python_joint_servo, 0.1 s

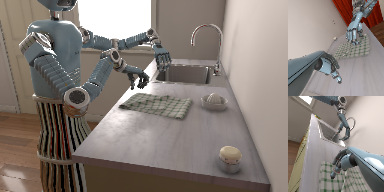R joints 47 31 -46 129 38 -76 30, 412 93 68, 0 1 -100, 61 80 1, 32, tips 17 65 127, 25 113 127, 6 113 127, -11 114 122, -28 117 106. L joints 26 67 0 89 104 -77 -48, 506 319 115, 0 0 -100, -54 84 0, 34, tips 16 -64 127, 25 -114 127, 6 -114 128, -11 -115 122, -28 -118 106. Torso joints 416. Camera 710 -1011 466, -21 91 -37, 97 22 0
right.servo_j([0.816, 0.550, -0.799, 2.245, 0.670, -1.330, 0.516])
right.gripper.move(0.032)
right.move_thumb(0.017, 0.065, 0.127)
right.move_index(0.025, 0.113, 0.127)
right.move_middle(0.006, 0.113, 0.127)
right.move_ring(-0.011, 0.114, 0.122)
right.move_little(-0.028, 0.117, 0.106)
left.servo_j([0.448, 1.177, -0.008, 1.557, 1.820, -1.344, -0.843])
left.gripper.move(0.034)
left.move_thumb(0.016, -0.064, 0.127)
left.move_index(0.025, -0.114, 0.127)
left.move_middle(0.006, -0.114, 0.128)
left.move_ring(-0.011, -0.115, 0.122)
left.move_little(-0.028, -0.118, 0.106)
torso.move(0.416)

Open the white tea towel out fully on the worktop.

right.servo_j([0.804, 0.455, -0.857, 2.220, 0.480, -1.408, 0.640])
right.move_middle(0.006, 0.114, 0.127)
right.move_little(-0.028, 0.116, 0.106)
left.move_middle(0.007, -0.115, 0.128)
left.move_ring(-0.011, -0.114, 0.122)
left.move_little(-0.027, -0.118, 0.106)
